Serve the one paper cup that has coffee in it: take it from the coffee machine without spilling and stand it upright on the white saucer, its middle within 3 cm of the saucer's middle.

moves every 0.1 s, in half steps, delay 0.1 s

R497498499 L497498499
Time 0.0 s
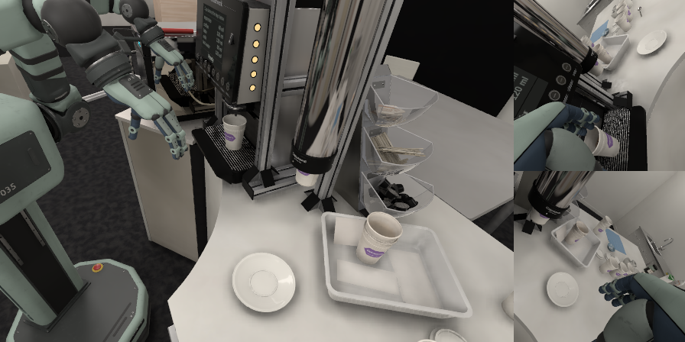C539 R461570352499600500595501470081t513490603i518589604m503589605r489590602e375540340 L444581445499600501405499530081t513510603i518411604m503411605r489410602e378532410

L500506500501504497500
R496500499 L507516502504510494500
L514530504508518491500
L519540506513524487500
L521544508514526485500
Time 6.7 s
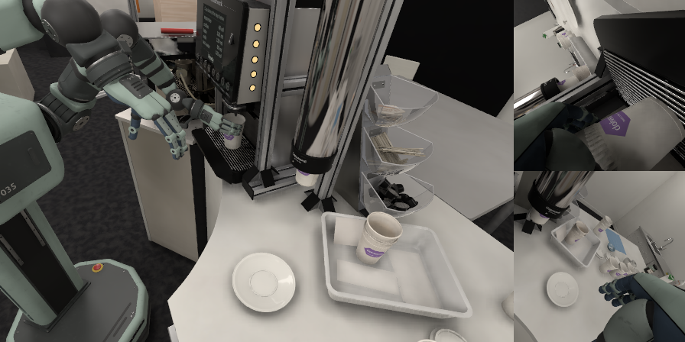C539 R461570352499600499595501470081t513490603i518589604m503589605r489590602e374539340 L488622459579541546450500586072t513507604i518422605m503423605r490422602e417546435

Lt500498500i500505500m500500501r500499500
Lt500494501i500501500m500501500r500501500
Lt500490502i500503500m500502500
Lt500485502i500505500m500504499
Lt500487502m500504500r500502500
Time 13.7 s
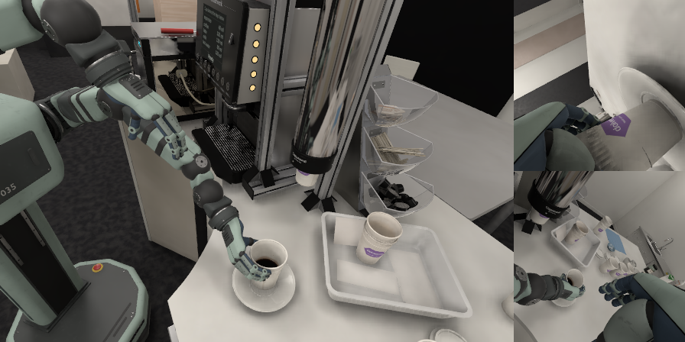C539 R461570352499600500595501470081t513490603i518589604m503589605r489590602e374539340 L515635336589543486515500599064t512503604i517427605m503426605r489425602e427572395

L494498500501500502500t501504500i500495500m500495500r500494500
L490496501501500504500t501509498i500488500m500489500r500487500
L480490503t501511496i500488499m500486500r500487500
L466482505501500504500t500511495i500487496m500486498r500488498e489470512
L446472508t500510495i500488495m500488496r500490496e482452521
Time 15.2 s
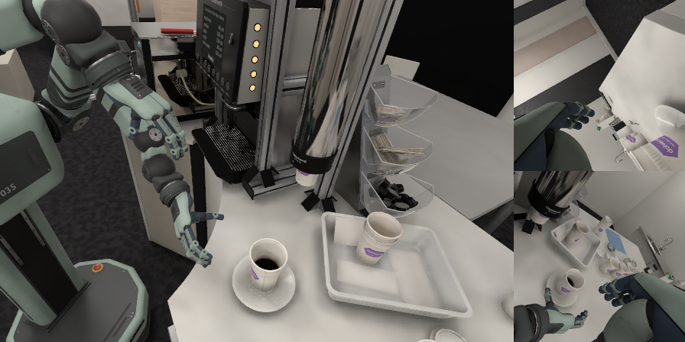C539 R461570352499600500595501470081t513490603i518589604m503589605r489590602e375540340 L488621340590541486515500599081t513521597i518401598m503399599r489400596e411548402

hold
hold
hold
hold
hold
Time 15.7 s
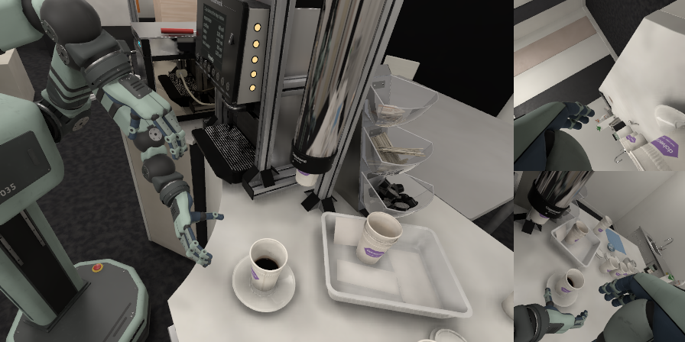C539 R461570352499600500595501470081t513490603i518589604m503589605r489590602e374540340 L488621340590541486515500599081t513521597i518401598m503399599r489400596e411548402

hold
hold
hold
hold
hold
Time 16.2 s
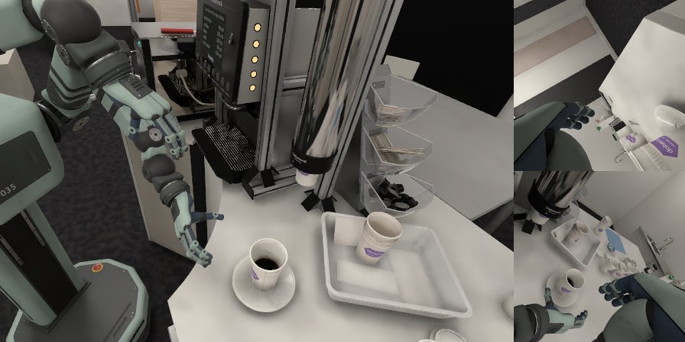C539 R461570352499600500595501470081t513490603i518589604m503589605r489590602e374540340 L488621340590541486515500599081t513521597i518401598m503399599r489400596e411548402

done
